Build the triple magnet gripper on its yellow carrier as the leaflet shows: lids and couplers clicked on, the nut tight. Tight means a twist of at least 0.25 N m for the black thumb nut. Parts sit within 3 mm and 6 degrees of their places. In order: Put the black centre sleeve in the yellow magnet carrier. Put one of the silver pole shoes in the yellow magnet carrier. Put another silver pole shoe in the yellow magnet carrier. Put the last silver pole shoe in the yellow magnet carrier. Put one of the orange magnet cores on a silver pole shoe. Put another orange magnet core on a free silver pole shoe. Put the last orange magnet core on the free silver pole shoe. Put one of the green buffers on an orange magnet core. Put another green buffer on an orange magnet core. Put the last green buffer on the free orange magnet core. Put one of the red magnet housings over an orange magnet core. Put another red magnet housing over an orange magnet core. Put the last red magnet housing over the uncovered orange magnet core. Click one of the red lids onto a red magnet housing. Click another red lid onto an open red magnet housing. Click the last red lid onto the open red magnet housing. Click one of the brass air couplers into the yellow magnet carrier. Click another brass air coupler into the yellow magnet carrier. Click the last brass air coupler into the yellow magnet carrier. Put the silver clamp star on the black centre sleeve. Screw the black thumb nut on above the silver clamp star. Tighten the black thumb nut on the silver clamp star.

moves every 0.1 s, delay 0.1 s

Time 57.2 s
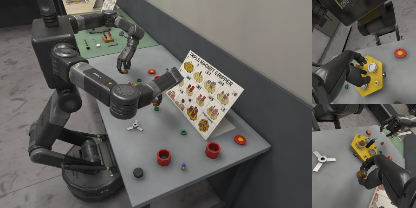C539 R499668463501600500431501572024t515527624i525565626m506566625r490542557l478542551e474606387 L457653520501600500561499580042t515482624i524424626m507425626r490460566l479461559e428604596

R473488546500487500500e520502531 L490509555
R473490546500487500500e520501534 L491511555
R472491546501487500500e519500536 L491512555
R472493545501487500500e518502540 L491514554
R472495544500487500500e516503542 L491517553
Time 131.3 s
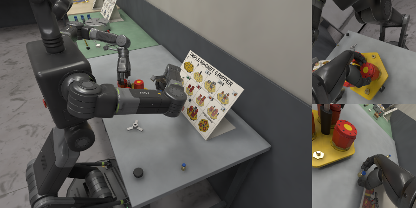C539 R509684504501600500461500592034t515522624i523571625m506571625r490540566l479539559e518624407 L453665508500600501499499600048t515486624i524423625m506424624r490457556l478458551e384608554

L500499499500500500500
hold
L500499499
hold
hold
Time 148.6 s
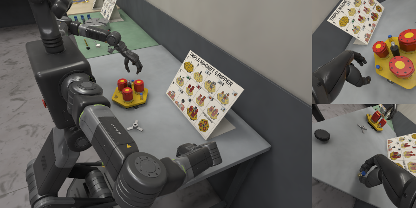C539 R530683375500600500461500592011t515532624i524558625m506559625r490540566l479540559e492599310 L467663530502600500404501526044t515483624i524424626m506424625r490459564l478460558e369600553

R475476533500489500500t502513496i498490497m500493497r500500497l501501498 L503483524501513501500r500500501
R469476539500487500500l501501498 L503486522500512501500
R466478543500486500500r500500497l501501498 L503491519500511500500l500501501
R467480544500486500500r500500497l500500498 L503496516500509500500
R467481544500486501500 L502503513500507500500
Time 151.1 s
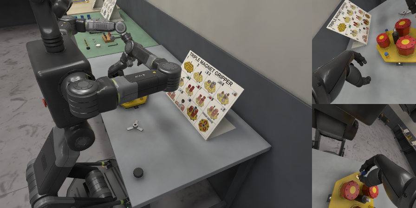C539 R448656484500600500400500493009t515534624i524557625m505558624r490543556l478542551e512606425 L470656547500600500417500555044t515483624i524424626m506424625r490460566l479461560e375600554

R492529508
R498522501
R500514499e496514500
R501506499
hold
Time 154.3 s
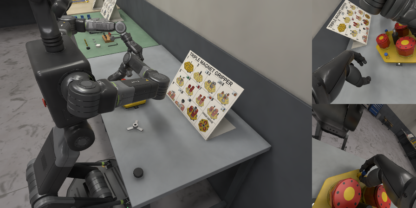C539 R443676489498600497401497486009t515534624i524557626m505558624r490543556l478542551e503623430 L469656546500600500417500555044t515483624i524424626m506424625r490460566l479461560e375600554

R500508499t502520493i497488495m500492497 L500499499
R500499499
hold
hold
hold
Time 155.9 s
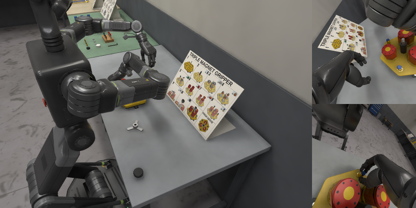C539 R443674489498600497401498486019t515529624i524563626m505563625r490543556l478542551e503622430 L492652531499600500438499578044t515483624i524424626m506424625r490460566l479461560e400601554

R502467494500501500500i500509500m501508501r500499504l500499504 L532501466500519499500e547504486
R509463484500503500500r500497504l501499506 L528501467500519499500e544504484
R518464473500506500500r500499505 L526501466500519500500e542503481
R525471463500508500500l501499504 L523502465500519500500
R529479456500509500500r500501503l500500502 L520502465501519500500
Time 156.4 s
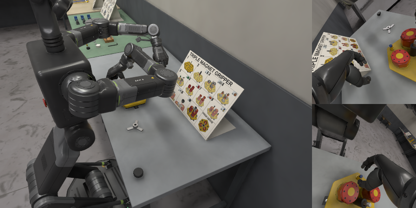C539 R448658482498600497400498492038t514520624i524574625m506573626r490540564l479539558e510615425 L508653514500600500468500595044t515483624i524424626m506424625r490460566l479461560e425602546

R529487454500509500500r500500502e528493448 L516503466500519500500
R527492452500509500500e524493444 L512503465500519500500
R525496451500509500500 L508504465500519499500
R524498449500509499500 L505504466500518499500
R523500449499509499500 L503504466500518500500
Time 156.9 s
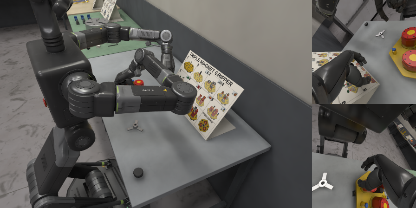C539 R463653458498600499400498508039t514520624i524574625m506573626r490540566l478539559e524612397 L515656496500600500502500600044t515483624i524424626m506424625r490460566l479461560e442604534

R522502449499510500500 L500505465501519500500
R521504450500510500500e498496431 L496506465500519500500
R519505449500510499500e492494429 L492506465500519500500
R516505449500509499500e485493430 L488506466500519500500e512501484
R514506448499509500500e478492429 L484506466500519500500e510501486
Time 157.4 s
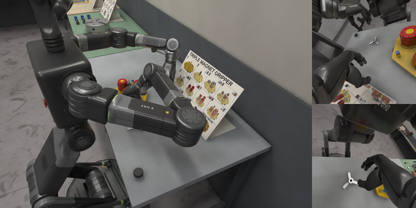C539 R473655434499600500403499524039t514520624i524574625m506573626r490540566l478539559e525610360 L514659480500600500532500595044t515483624i524424626m506424625r490460566l479461560e452607523

R513507448499509500500 L480506465500519500500e507503488
R511508448499509499500 L476507464500519500500e506505489
R510509448500509499500 L473507465500518500500e507505489
R508511447500510499500 L471508465500519500500e506506489
R507512447500510500500 L467509464499519500500e506507489
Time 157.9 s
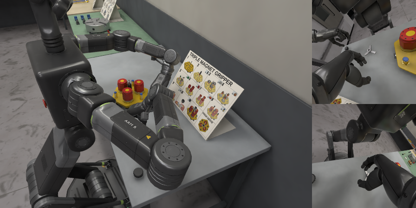C539 R480660404500600500409500542039t514520624i524574625m506573626r490540566l478539559e508604325 L503663460500600501564499576044t515483624i524424626m506424625r490460566l479461560e456608516

R505513447499509500500 L464510463499519500500
R504514447499509500500 L462511465500518500500
R502516449499508499500 L461513468500517500500
R502517454500508499500 L463514472500515501500
R500518463500506500500 L469515477500513501500e502519486
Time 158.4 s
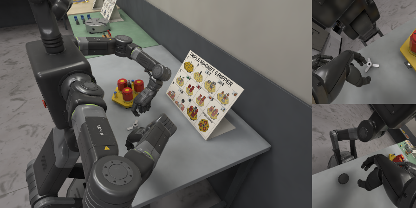C539 R482667379500600500417500555039t514520624i524574625m506573626r490540566l478539559e479591303 L486669443501600500584499554044t515483624i524424626m506424625r490460566l479461560e458613511

R500521477500504500500 L480518486499508500500e499522489
R500522489499502500500 L490520492499504500500e497523491
R500518497 L497517498e496520493
R501512500 L500512500e497516494
R500505501 L500506502
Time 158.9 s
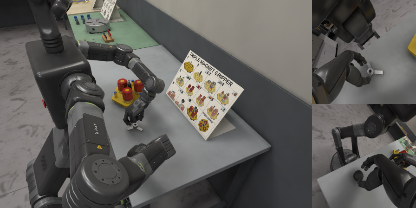C539 R482678367500600500420500560039t514520624i524574625m506573626r490540566l478539559e473587301 L476678435501600500591500542044t515483624i524424626m506424625r490460566l479461560e458623506

R499501501
hold
R500499501
hold
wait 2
R500499503 L500500502
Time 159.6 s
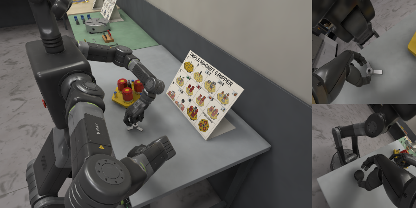C539 R482679367500600500420500560039t514520624i524574625m506573626r490540566l478539559e474587301 L476679435501600500591500542044t515483624i524424626m506424625r490460566l479461560e457625506

R500499504 L500500503
hold
hold
hold
L500501501
L500503502
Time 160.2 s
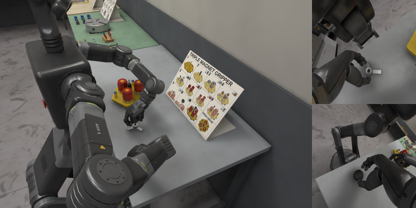C539 R482679368500600500420500560039t514520624i524574625m506573626r490540566l478539559e474588301 L476680436501600500591500542044t515483624i524424626m506424625r490460566l479461560e457625506

L499505502
L499507502
L499509501
L500510501
L500509501
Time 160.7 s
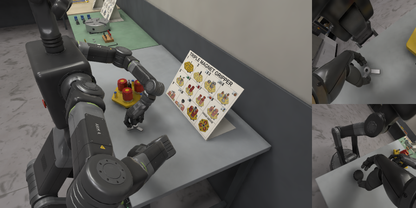C539 R482679368500600500420500560039t514520624i524574625m506573626r490540566l478539559e474588301 L476683436500600500591500542044t515483624i524424626m506424625r490460566l479461560e456627506

L500507501
hold
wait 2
Lt500494500i500506500m500505500
Lt500489500i500511500m500511500
Lt500488500i500512500m500512500
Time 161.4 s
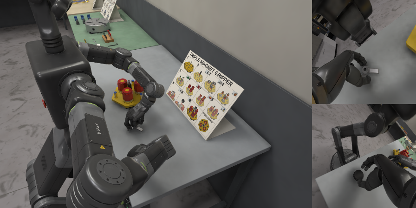C539 R482679368500600500420500560039t514520624i524574625m506573626r490540566l478539559e474588301 L476686436500600500591500542043t515482624i524424626m506425625r490460566l479461560e456628505

Lt500489500i500513500m500512500
Lt500490500i500506500m500504500
Lt500497499i500502499m500502499
Lt501489496i499505497m500505497r500500498l500499498
Lt502482493i498510496m499510495r500500497l501500497
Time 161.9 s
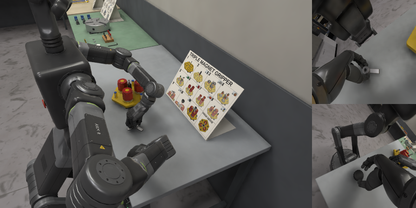C539 R482679368500600500420500560039t514520624i524574625m506573626r490540566l478539559e474588301 L476685436500600500591500542022t515472625i524435626m506435626r490460566l479461560e456628505

Lt502479493i498511497m499511496l501499497
Lr500500497l501499497
L499497501r500500497
L499492502r500500497l500500498
L499484506500498500500r500500497l500500498
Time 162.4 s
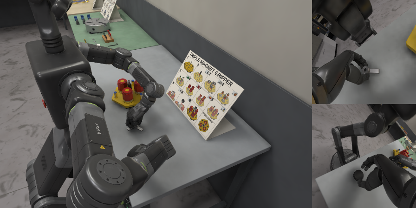C539 R482679368500600500420500560039t514520624i524574625m506573626r490540566l478539559e474588301 L476685436500600500591500542020t515471624i524436625m506436625r490460562l479460555e456628505

L498475514500494500500
L496468523500489500500r500499497l500499498
L494464531500485500500e483482538
L492464535500483500500e479481540
L493465537500482500500r499499498l500499498e474482540
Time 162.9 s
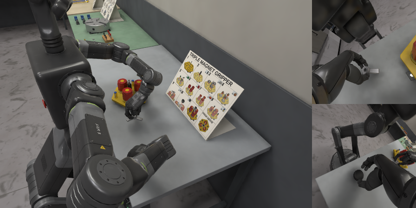C539 R482679368500600500420500560039t514520624i524574625m506573626r490540566l478539559e474588301 L475673445501600500584499554020t515471624i524436625m506436625r490459558l479459553e452623517

L493469537500482501500e472485537
L493470537500482501500e469485535
L492472537500482501500e467486532
L492473538500481500500e464485530
L492477538500481500500e463487527
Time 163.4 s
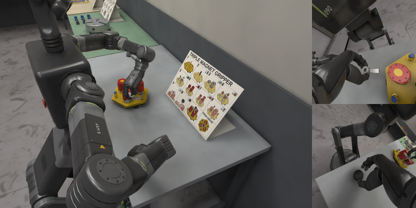C539 R482679368500600500420500560039t514520624i524574625m506573626r490540566l478539559e474588301 L471656464501600500562499579020t515471624i524436625m506436625r490458556l478458551e436614536

L493478537500482500500e463487524
L493479537500482500500
L493481537500482501500
L492484537500482501500
L493488535500483500500
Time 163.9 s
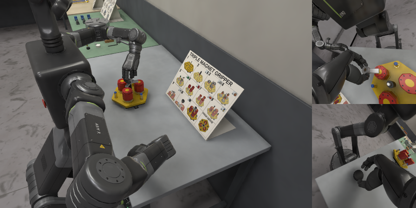C539 R482679368500600500420500560039t514520624i524574625m506573626r490540566l478539559e474588301 L467645483501600500532499595020t515471624i524436625m506436625r490458556l478458551e416608549

L494495532500484500500
L495502527500487500500
L496511519500491500500
L498520510500495500500e488504501
L499522505
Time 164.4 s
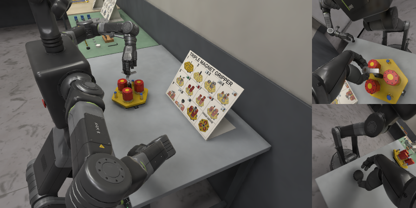C539 R482679368500600500420500560039t514520624i524574625m506573626r490540566l478539559e474588301 L464644498501600500507500600020t515471624i524436625m506436625r490458556l478458551e401607553

L500516502
L500509501
hold
hold
L500500501
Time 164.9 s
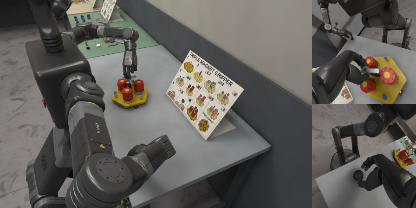C539 R482679368500600500420500560039t514520624i524574625m506573626r490540566l478539559e474588301 L464651499501600500505500600020t515471624i524436625m506436625r490458556l478458551e399609553

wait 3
R500501501t501495500i500505500m500506500
R500502501t501492500i500507500m500508500 L500501501500501500500
R500504500 L500502501
R500504500t500496500 L500503501500501500500
R500504500 L500504501
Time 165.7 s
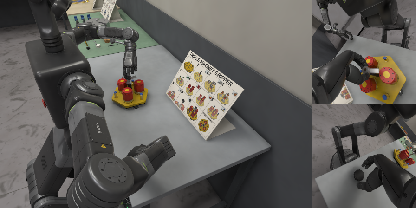C539 R482680368500600500420500560053t515513624i524580625m506581626r490540566l478539559e475588302 L464652499501600500506500600020t515471624i524436625m506436625r490458556l478458551e399609553

R500504501i500501500 L500504501
R500505501 L500505501
R500505501 L500505501
R500504500 L500505501
R500504500 L500505501
